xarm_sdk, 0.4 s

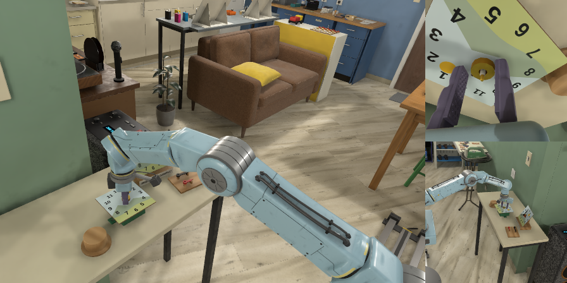R 740 141 70, 0 0 -100, -81 59 0, 32. Base. Camera 156 480 729, 53 -65 -55, -73 -68 10
arm.set_servo_cartesian([739.7, 140.6, 69.9, 180.0, 0.0, -125.9])
arm.set_gripper_position(382)
base.move(0.0, 0.0, 0.0)

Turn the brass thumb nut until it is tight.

arm.set_servo_cartesian([737.7, 128.5, 70.2, 180.0, 0.0, -76.6])
base.move(0.0, 0.2, 0.0)
